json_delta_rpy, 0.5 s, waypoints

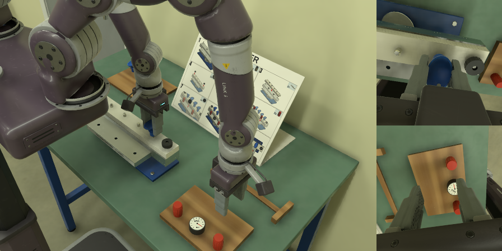R 210 -495 173, 0 0 -100, -100 0 0, 50. L 268 -165 156, 0 0 -100, 0 -100 0, 32. Base. Camera -219 -786 838, 54 53 -65, 70 -71 0

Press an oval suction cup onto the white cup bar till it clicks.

{"right": {"position": {"x": -0.1, "y": 0.3, "z": 0.1}, "rotation": {"roll": -0.2, "pitch": -0.3, "yaw": -0.1}}, "left": {"position": {"x": -0.5, "y": 0.0, "z": -4.7}, "grip": 0.27}, "base": {"forward": 0.5, "left": 0.1, "turn_left": 0.0}}
